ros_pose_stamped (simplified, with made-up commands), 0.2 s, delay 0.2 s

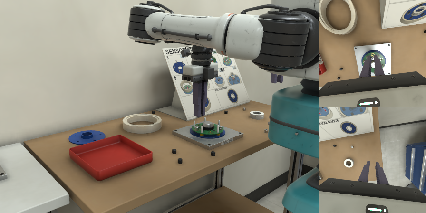R 419 -421 972, 0 0 -100, -29 -96 0, 22. L 439 23 914, 0 0 -100, 5 -100 0, 12. Base. Camera -253 765 1236, 74 -61 -29, -63 -77 0
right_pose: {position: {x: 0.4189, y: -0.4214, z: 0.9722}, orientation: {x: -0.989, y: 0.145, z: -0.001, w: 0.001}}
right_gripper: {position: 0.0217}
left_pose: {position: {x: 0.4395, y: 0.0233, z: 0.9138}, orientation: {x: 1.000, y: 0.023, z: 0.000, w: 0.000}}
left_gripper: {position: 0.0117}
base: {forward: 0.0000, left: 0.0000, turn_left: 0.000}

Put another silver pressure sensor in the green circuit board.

left_pose: {position: {x: 0.4394, y: 0.0232, z: 0.8968}, orientation: {x: 1.000, y: 0.023, z: 0.000, w: 0.001}}
left_gripper: {position: 0.0000}
base: {forward: -0.0001, left: 0.0000, turn_left: 0.000}
